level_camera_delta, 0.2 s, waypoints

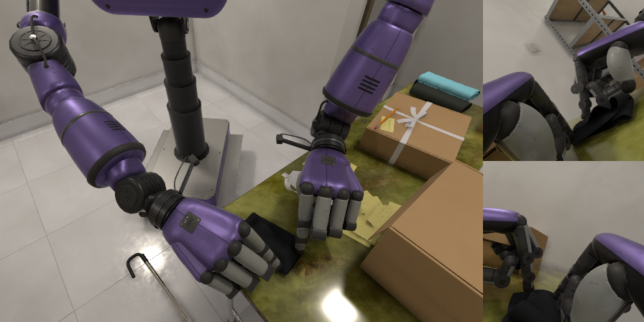R 74 570 254, 73 66 -18, 43 -66 -62, 0, tips 37 77 141, 31 80 217, 10 76 130, -18 70 116, -38 68 105. L 148 570 299, -18 72 -67, 18 70 69, 0, tips 37 -77 140, 31 -79 216, 11 -76 130, -17 -70 115, -39 -68 104. Camera 1355, 1 71 71, 100 -1 0

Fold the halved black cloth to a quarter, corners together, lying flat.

R501506501500500500500t500500500i499504501m500500500r500500500l500500500 L500502500500500500500t500500500i501506497m501500501r500500500l500500501
